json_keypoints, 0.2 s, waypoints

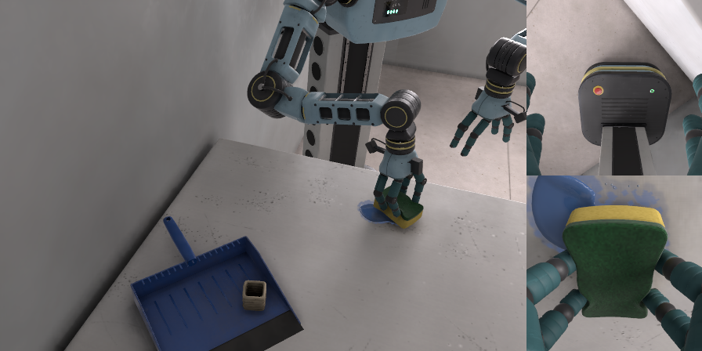R 470 -229 39, 20 5 -98, -22 98 0, 46, tips 19 -30 132, 19 32 132, -19 31 132, -19 -31 132. L 410 51 82, 0 0 -100, 0 -100 0, 112, tips 19 66 131, 19 -66 131, -19 -66 131, -19 66 131. Camera 1074 -856 789, -69 33 -64, 43 90 0
{"right": {"points": [446.6, -235.3, 156.5, 477.7, -261.5, 38.9, 463.1, -197.5, 39.1], "thumb": [18.5, -29.9, 131.8], "index": [18.6, 31.9, 131.6], "middle": [-18.6, 31.1, 131.7], "ring": [-18.6, -30.8, 131.6]}, "left": {"points": [410.4, 51.2, 202.1, 410.2, -14.5, 82.0, 410.2, 117.2, 82.2], "thumb": [18.6, 66.1, 131.0], "index": [18.6, -66.1, 131.0], "middle": [-18.6, -66.1, 131.0], "ring": [-18.6, 66.2, 131.0]}}

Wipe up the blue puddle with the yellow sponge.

{"right": {"points": [445.7, -234.7, 149.7, 475.7, -254.0, 32.4, 465.0, -204.9, 32.3], "thumb": [18.5, -25.8, 131.1], "index": [18.6, 26.2, 130.8], "middle": [-18.6, 27.0, 131.3], "ring": [-18.6, -26.5, 130.8]}, "left": {"points": [410.3, 51.5, 202.2, 410.1, -14.4, 82.2, 410.0, 117.3, 82.2]}}
